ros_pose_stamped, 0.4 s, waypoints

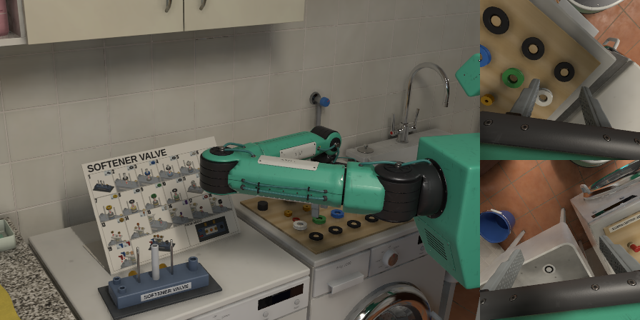R 461 -333 215, 0 0 -100, 0 100 0, 110. L 430 270 105, 0 -1 -100, -73 69 -1, 58. Base. Camera -1030 911 869, 90 -25 -37, -26 -97 2
right_pose: {position: {x: 0.4614, y: -0.3326, z: 0.2147}, orientation: {x: 0.000, y: -1.000, z: 0.000, w: 0.001}}
right_gripper: {position: 0.1100}
left_pose: {position: {x: 0.4300, y: 0.2698, z: 0.1050}, orientation: {x: 0.395, y: -0.919, z: 0.004, w: 0.001}}
left_gripper: {position: 0.0580}
base: {forward: 0.0000, left: 0.0000, turn_left: 0.000}

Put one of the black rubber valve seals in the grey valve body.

right_pose: {position: {x: 0.4613, y: -0.3325, z: 0.2148}, orientation: {x: 0.000, y: -1.000, z: 0.000, w: 0.001}}
left_pose: {position: {x: 0.4210, y: 0.2771, z: 0.0699}, orientation: {x: 0.444, y: -0.896, z: 0.003, w: 0.002}}
